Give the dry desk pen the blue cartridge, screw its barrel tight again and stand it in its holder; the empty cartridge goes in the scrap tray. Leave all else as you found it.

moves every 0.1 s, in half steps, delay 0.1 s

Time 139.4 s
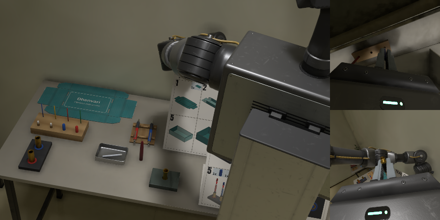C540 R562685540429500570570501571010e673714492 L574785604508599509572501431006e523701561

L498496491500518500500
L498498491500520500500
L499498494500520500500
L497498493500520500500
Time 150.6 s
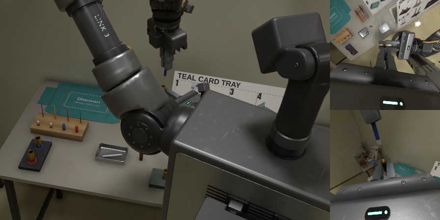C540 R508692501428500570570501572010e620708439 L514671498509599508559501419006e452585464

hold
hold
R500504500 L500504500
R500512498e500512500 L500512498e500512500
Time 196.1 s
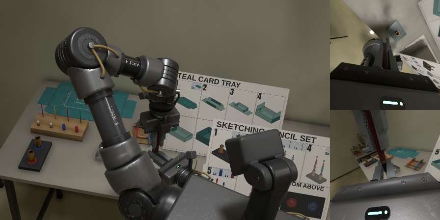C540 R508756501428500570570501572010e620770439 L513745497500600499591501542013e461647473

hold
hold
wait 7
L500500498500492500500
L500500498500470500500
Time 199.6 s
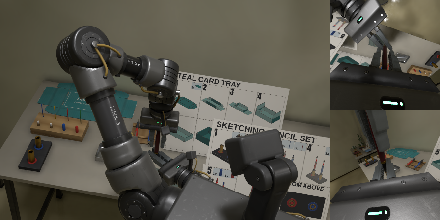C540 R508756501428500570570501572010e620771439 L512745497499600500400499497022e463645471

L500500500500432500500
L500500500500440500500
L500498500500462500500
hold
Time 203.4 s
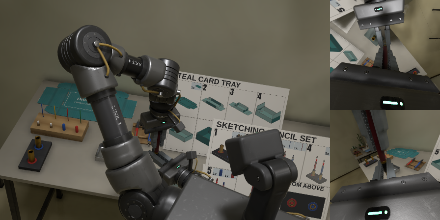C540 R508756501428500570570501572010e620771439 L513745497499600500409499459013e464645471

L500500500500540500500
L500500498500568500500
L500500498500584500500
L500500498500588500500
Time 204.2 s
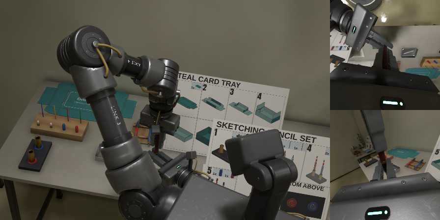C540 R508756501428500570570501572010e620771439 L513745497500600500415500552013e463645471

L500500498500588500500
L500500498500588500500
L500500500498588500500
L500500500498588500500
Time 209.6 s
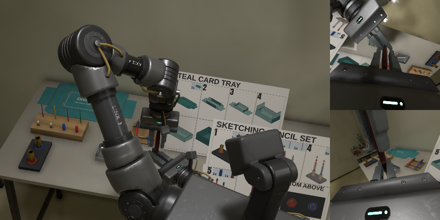C540 R508756501428500570570501572010e620771439 L512745497499600500400499497022e464644471

L502500498500432500500
L500500500500440500500
L500500500500462500500
hold
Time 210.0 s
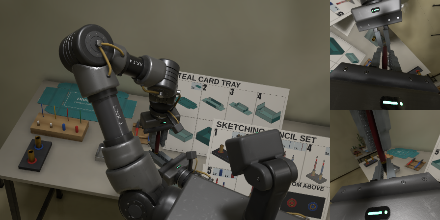C540 R508756501428500570570501572010e620771439 L513745497499600500409499460022e465643470

hold
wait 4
L500498500500500500497
L500498500500500500497
hold
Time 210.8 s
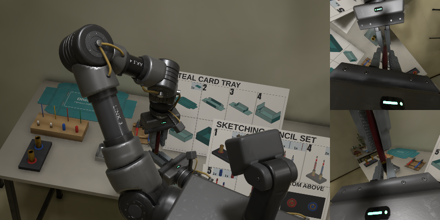C540 R508756501428500570570501572010e620771439 L513745497499600500409499459019e465643470

hold
L500500500500500500497
hold
L500500500500500500497
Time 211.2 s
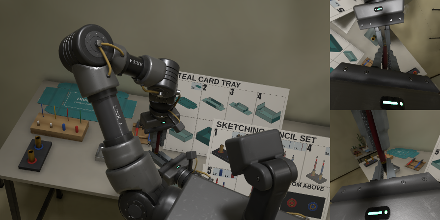C540 R508756501428500570570501572010e620771439 L513745497499600500409499459016e465643470

hold
L500500500500500500497
hold
L500500498500500500497
L500500498500500500497
L500500498500500500497
L500500500500500500497
L500500500500500500497
L500500500500500500497
L500500500500500500497
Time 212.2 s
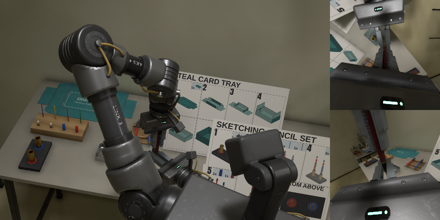C540 R508756501428500569569501572010e620770439 L512745497499600500409499459013e464643470

L500500500500500500497
L500500500500500500497
L500500498500500500497
L500500498500500500497
L502500498500500500497
L502500500500500500497
L500500500500500500497
L500500500500500500497
L500500500500500500497
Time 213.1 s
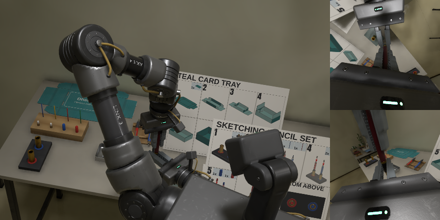C540 R508756501428500570570501572010e620771439 L513745498499600500409499459013e464643470

hold
hold
L500500500500510500497
L500500498500540500497
L500500498500568500500
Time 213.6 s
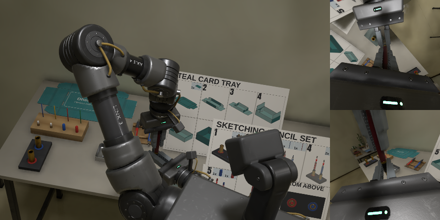C540 R508756501428500570570501572010e620771439 L513745498499600500405499468013e465643470

L502500500500584500500
L502500500500588500500
L502500500498588500500
L500500498498588500497
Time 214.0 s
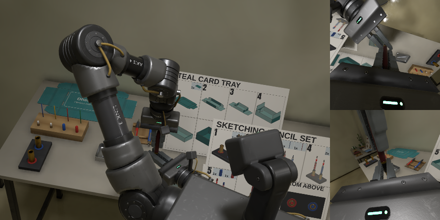C540 R508756501428500570570501572010e620771439 L513745498499600500403499525013e464644471

L500500498500588498497
L500500498500588498500
L500500500500588500497
L500500500500588500500
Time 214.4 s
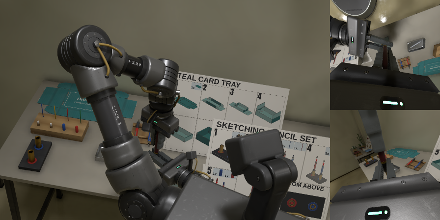C540 R508756501428500570570501572010e620771439 L513745497500600500434500575013e464644471

L500500500498588500500
L500500498498588500500
L500500498500588500500
L500500498500588500500
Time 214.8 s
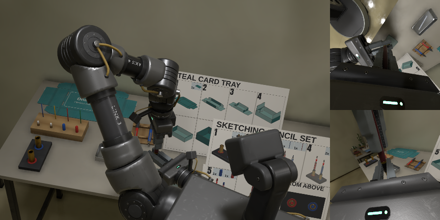C540 R508756501428500570570501572010e620771439 L513745497500600500488500599013e463645471

L500500498500588500500
L500500500498588500500
L500500500498588500500
L500500500498588500500
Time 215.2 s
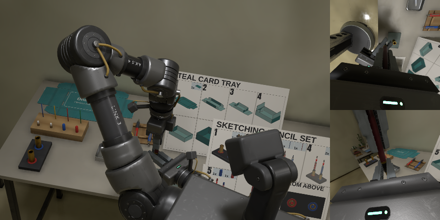C540 R508756501428500570570501572010e620771439 L513745497500600499546501589013e463645471

L500500498500588500500
L500500498500588500500
L500500498500578500500
L500500500498548500500
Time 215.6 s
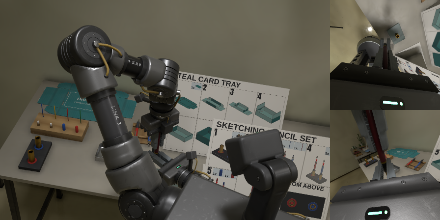C540 R508756501428500570570501572010e620771439 L513745497499600499589501545013e463645472

hold
hold
hold
L500500500500500500515
L500500500500500500509
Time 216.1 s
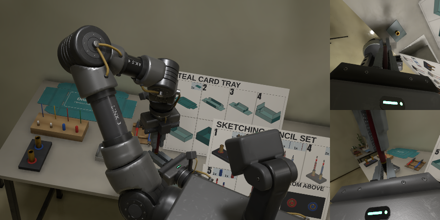C540 R508756501428500570570501572010e620771439 L513745497499600499591501541013e463645472

hold
hold
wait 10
L500500498500492500500
L500500498500470500500
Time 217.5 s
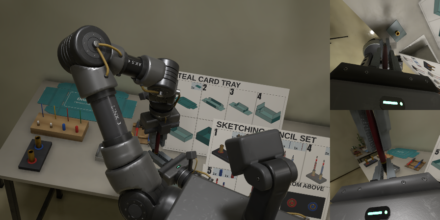C540 R508756501428500570570501572010e620771439 L513745497499600499591501542022e463645472

L500498500500446500500
L500498500500434500500
L500500500502432500500
L500500498502432500500
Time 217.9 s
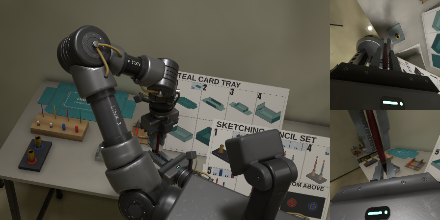C540 R508756501428500570570501572010e620771439 L513745497500600498571501570022e463645471

L500500498500432500500
L500500500500432500500
L500500500500432500500
L502500500500432502500
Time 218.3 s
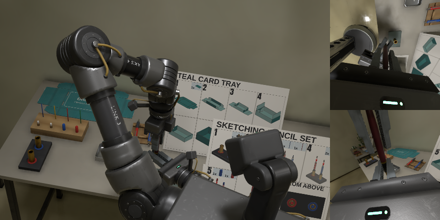C540 R508756501428500570570501572010e620771439 L513745497500600499532501595022e463645471

L502498500500432500500
L500498500500432500500
L500500500502432500500
L500500500502432500500
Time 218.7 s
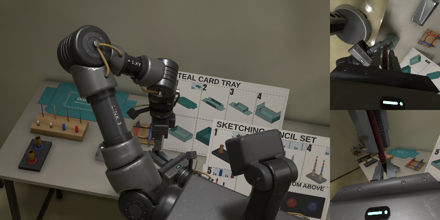C540 R508756501428500570570501572010e620771439 L513745497501600499486501599022e463644471

L502500500500432500500
L502500498500432500500
L500500498500432500500
L500500500500432500500
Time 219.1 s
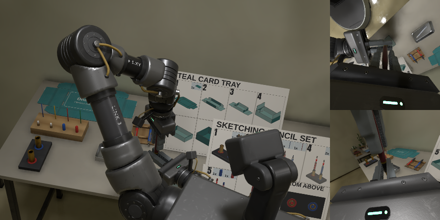C540 R508756501428500570570501572010e620771439 L513745497500600500438500579022e464644471

L500498500500432500500
L500500500500432502500
L500500498502432502500
L500500498502432500500
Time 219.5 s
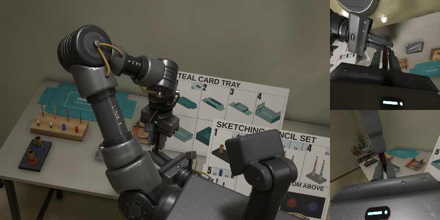C540 R508756501428500570570501572010e620771439 L513745497500600500410500543022e464643470

L500498500500432500500
L498498500500432500500
L498500500500430500500
L500500500500432500500
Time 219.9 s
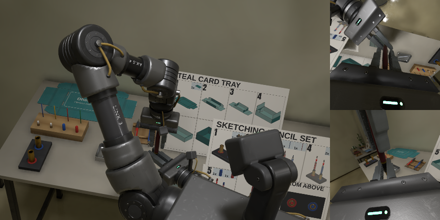C540 R508756501428500570570501572010e620771439 L513745497500600500400500503022e464643470

L500500500500432500500
L500500500500440502500
L500500500502462502500
hold
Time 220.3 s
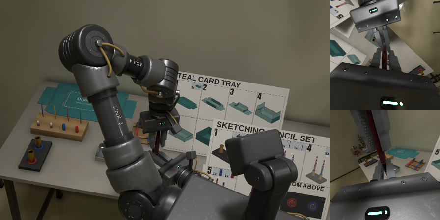C540 R508756501428500570570501572010e620771439 L512745497499600500409499459022e465643470

hold
hold
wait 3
L502500500500500498497
L502500500500500498497
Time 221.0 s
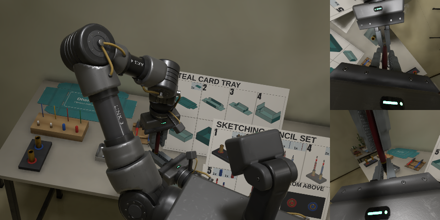C540 R508756501428500570570501572010e620771439 L513745497499600501409499459022e465643470

hold
L500498498500500500497
L500498498
L500500498500500502497
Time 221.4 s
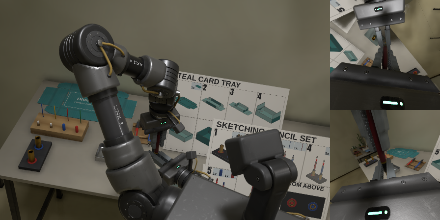C540 R508756501428500570570501572010e620771439 L513745497500600501409500459016e465643470

L500500500
L500500500500500500497
hold
L500500500500500500497
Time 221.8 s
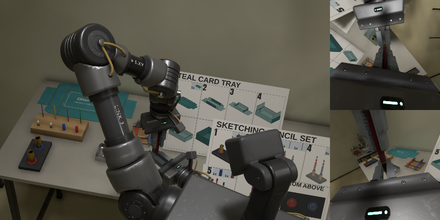C540 R508756501428500570570501572010e620770439 L513745497499600501409499459013e465643470

L500500500500500500497
L500500500500500500497
L500500500500500500497
L500500500500500500497
L500500500500500500497
L500500500500500500497
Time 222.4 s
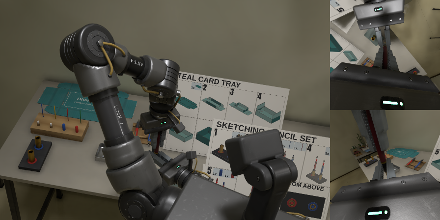C540 R508756502428501570570501572010e620770439 L513745497499600500409499459013e465643470

L500500500500500500497
L500500500500500500497
L500500500500500500497
L500500500500500500497
L500500500500500500497
L500500500500500500497
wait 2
L500500498500510500497
L500500498500540500497
L502500498500570500497
L502500500500586500497
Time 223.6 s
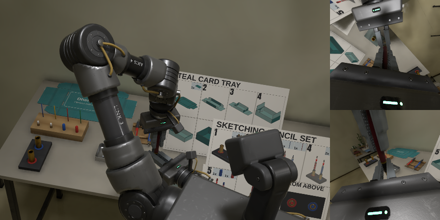C540 R508756501428500570570501572010e620770439 L513745497499600501403499474013e465643470

L500500500498588500497
L500500500498588500497
L500500500498588498500
L500500500500588498500
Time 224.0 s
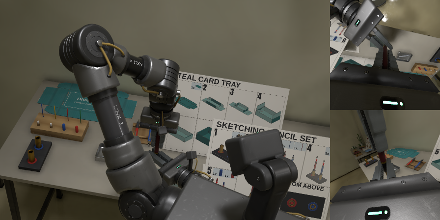C540 R508756501428500570570501572010e620771439 L513745497500600500406499533013e464643470

L500500498500586500497
L500500498500588500500
L502500498498588500500
L500500500498588500497
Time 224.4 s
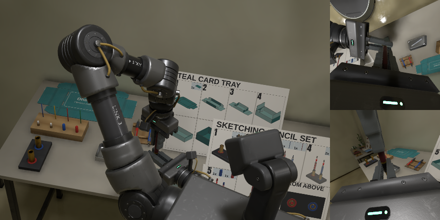C540 R508756501428500570570501572010e620771439 L513745497500600500440500580013e464644470

L500500500498588500497
L500500500500588500500
L500500498500588500500
L500500498500588500500
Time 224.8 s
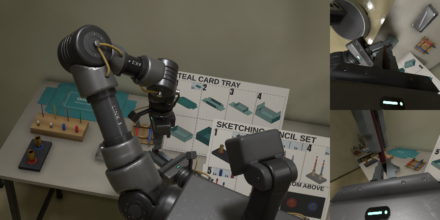C540 R508756501428500570570501572010e620771439 L513745497500600500503500600013e464644471

L500500498498588500500
L500500500498588500500
L500500500498588500500
L500500500500588500500
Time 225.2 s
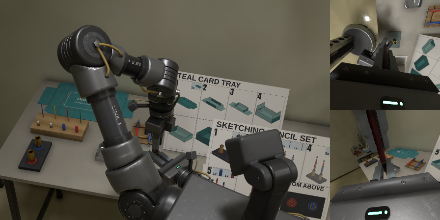C540 R508756501428500570570501572010e620771439 L513745497500600499559501580013e464645471

L500500498500588500500
L500500498500578500500
L500500498498548500500
hold
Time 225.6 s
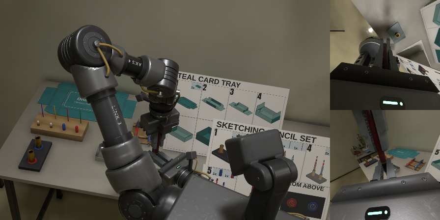C540 R508756501428500570570501572010e620771439 L513745497500600499591501542013e464645471

hold
L500500500500500500500
hold
L500500500500500500514
L500500498500500500509
hold
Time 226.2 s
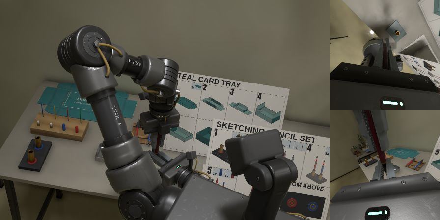C540 R508756501428500570570501572010e620771439 L513745497500600499591501541017e463645471

hold
hold
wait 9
L500500500500492500500
L500500500500468500500
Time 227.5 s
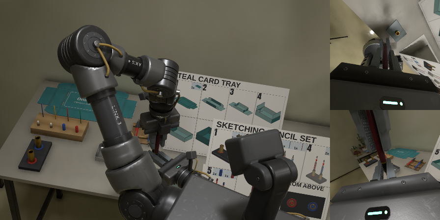C540 R508756501428500570570501572010e620771439 L513745497500600499591501542022e463645471

L500498500500446500500
L500498500500434500500
L500500500500432500500
L502500500502432500500
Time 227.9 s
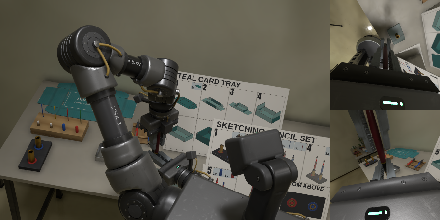C540 R508756501428500570570501572010e620771439 L513745497500600498566501575022e463645471

L502500500502432500500
L502498500500432500500
L500500500500432500500
L500500500500432500500
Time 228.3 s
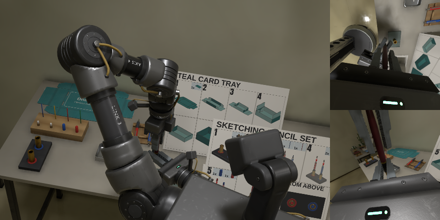C540 R508756501428500570570501572010e620771439 L513745497500600499532501595022e463644471

L500500498500432500500
L500498498500432500500
L500498498500432502500
L500500498502432502500
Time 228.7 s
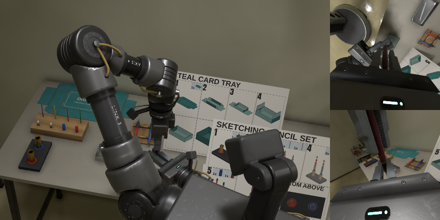C540 R508756501428500570570501572010e620771439 L513745497501600499486501599022e464644470

L500500500502432500500
L500500500500432500500
L500500500500430500500
L500500500500432500500
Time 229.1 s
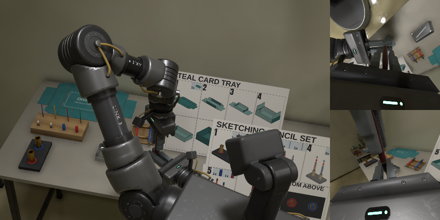C540 R508756501428500570570501572010e620771439 L513745497500600500443500582022e464644470

L502500500502432500500
L500500500500432500500
L500500498500432500500
L500500500500432500500
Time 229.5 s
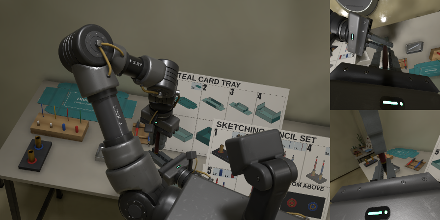C540 R508756501428500570570501572010e620771439 L513745497500600500410500543022e464643470

L500498500502432500500
L500498500500432502500
L500498498500432500500
L500500500500432500500
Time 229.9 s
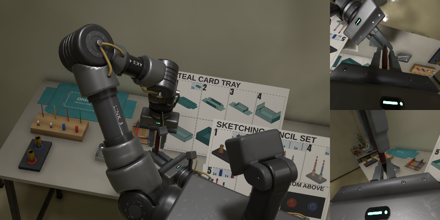C540 R508756501428500570570501572010e620771439 L513745497499600500400499503022e465643470

L500500500502432500500
L500500500500440502500
L500500498500462500500
hold
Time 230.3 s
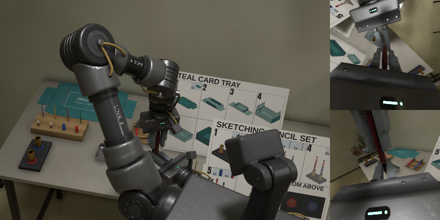C540 R508756501428500570570501572010e620771439 L512745497499600500408499461022e466642470

L500500500
hold
hold
hold
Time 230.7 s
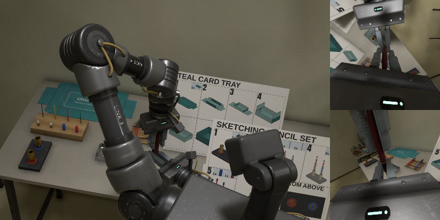C540 R508756501428500570570501572010e620771439 L513745497499600500409500459022e465642470

hold
L500500500500500500497
hold
L500500500500500500497
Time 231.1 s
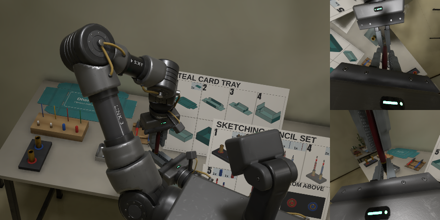C540 R508756501428500570570501572010e620771439 L512745497499600500409500459019e465642470

hold
L500498500500500500497
hold
L500500500500500500497
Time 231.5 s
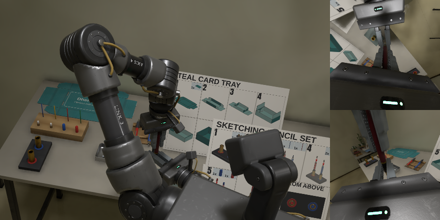C540 R508756501428500570570501572010e620770439 L512745498499600500409500459013e465642470

hold
L500500498500500500497
L500498498500500500497
L500498498500500500497
L500500500500500500497
L500500500500500500497
L500500500500500500497
L500498500500500502497
L500498498500500502497
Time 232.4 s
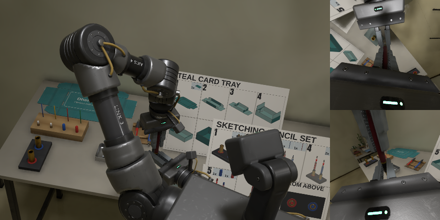C540 R508756501428500570570501572010e620770439 L512745497499600500409499459013e466642470

L502498498500500500497
L500500498500500500497
L500500500500500500497
L500500500500500500497
L500500500500500500497
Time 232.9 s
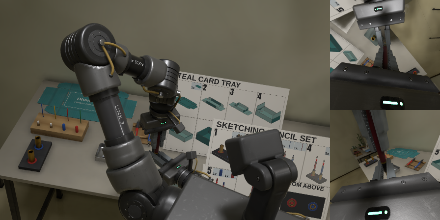C540 R508756501428500570570501572010e620771439 L513745497499600500409499459013e466642470

L500498500500500500497
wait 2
L500500498500502500500
L500500498500524500500
L502500498500556500500
L502500500500580500500
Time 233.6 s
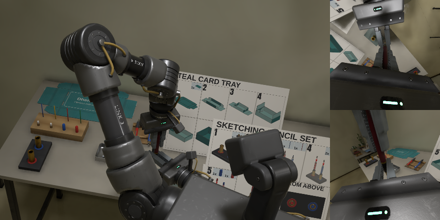C540 R508756501428500570570501572010e620771439 L513745497499600501405499468013e466642470

L500500500498588500500
L500500500498588500500
L500498498500588500500
L500498498500588500500
